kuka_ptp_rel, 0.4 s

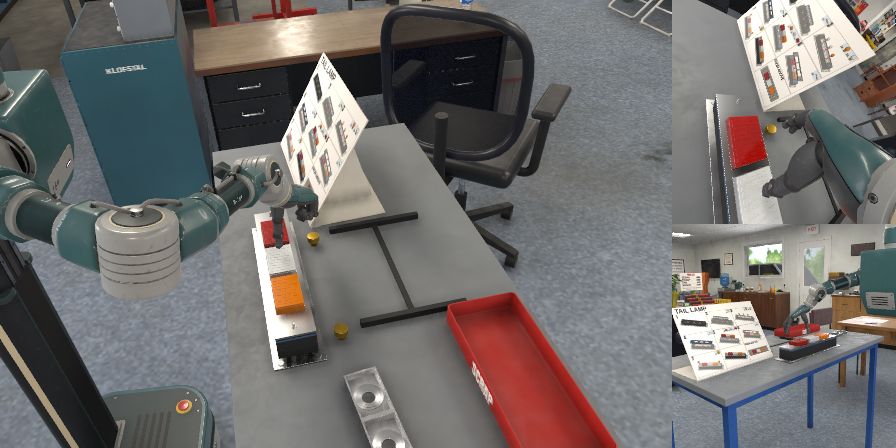R joints 92 36 -107 105 74 -39 21, 523 24 112, 0 0 -100, 57 82 0, 92, tips 15 -6 124, 23 101 125, 6 100 126, -10 40 66, -21 39 60. Torso joints 732. Base. Camera 569 -887 828, 4 78 -62, 99 -9 -5

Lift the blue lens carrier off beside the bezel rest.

PTP_REL {A1 -6.37, A2 3.72, A3 5.13, A4 12.22, A5 -25.09, A6 -23.48, A7 43.25}
GRIP(91.8)
